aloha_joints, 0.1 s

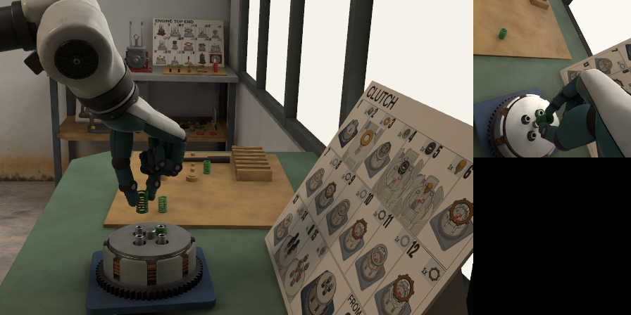R joints 21 66 74 85 -72 -41, 456 -593 929, 0 -1 -100, 91 41 0, 4, tips 16 31 124, 16 58 126, 7 44 68, -10 41 60, -21 40 54. Torso joints 336. Base. Camera 248 -1247 1175, 44 85 -28, 89 -45 4
[0.362, 1.149, 1.287, 1.482, -1.255, -0.713, 0.05, 0.016, 0.031, 0.124, 0.016, 0.058, 0.126, 0.007, 0.044, 0.068, -0.010, 0.041, 0.060, -0.021, 0.040, 0.054, 0.336, 0.000, 0.000, 0.000]

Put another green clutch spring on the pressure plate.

[0.319, 1.165, 1.305, 1.546, -1.251, -0.774, 0.00, 0.017, 0.037, 0.123, 0.017, 0.052, 0.124, 0.007, 0.044, 0.068, -0.010, 0.042, 0.060, -0.021, 0.040, 0.054, 0.336, 0.000, 0.000, 0.000]
